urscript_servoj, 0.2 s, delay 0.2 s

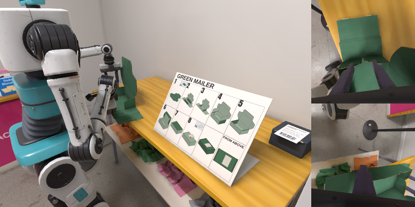R joints -3 13 -41 128 23 -85 65, 293 39 824, 19 54 -82, 22 79 58, 0. L joints 48 49 -52 97 64 -96 -68, 470 294 859, 2 0 -100, 96 -27 2, 53. Torso joints 397. Base. Camera -77 -778 1264, 60 68 -42, 74 -67 -3
servoj([-0.0477, 0.2239, -0.7143, 2.2313, 0.3971, -1.4765, 1.1351]) # right
rq_move(255) # right
servoj([0.8463, 0.8511, -0.9054, 1.6943, 1.1224, -1.6801, -1.1887]) # left
rq_move(149) # left
set_torso([0.397])
set_base([0.000, 0.000, 0.0000])

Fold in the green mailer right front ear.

servoj([0.1658, 0.1194, -0.6475, 1.9602, 0.5316, -1.4846, 1.0696]) # right
servoj([0.8381, 0.8431, -0.9144, 1.6730, 1.1179, -1.6673, -1.2001]) # left
rq_move(147) # left
set_base([0.000, 0.000, 0.0001])
